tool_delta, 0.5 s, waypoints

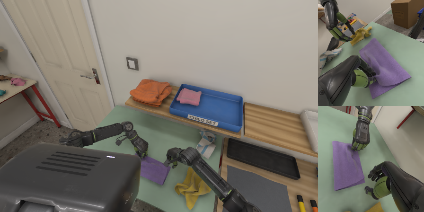R 73 820 432, -5 99 -10, -38 7 92, 25, tips 15 27 124, 21 67 125, 4 67 125, -13 67 122, -27 69 110. L -115 893 517, -5 99 -10, -89 0 46, 1, tips 14 -37 126, 21 -54 126, 4 -52 126, -13 -47 121, -27 -49 109. Base. Camera 923, 0 67 75, 100 0 0

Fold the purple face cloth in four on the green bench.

R500500500t500500500i500500500m500501500r500500500l500500500 L497500500499499500499t503474490i498515494m500506497r500500500l500500500 B500500500
